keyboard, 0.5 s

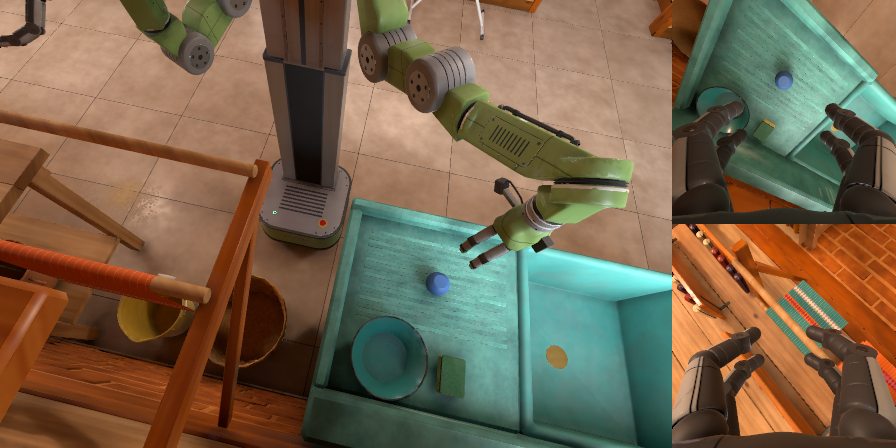R -542 355 490, -63 34 -70, 61 77 -18, 50, tips 18 -33 147, 18 33 147, -18 33 147, -18 -33 147. L 353 592 218, 0 100 0, 92 0 39, 91, tips 18 54 146, 18 -54 146, -18 -54 146, -18 54 146. Camera 938, 5 91 40, 100 -6 0

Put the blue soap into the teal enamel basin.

R> f57 L> f57
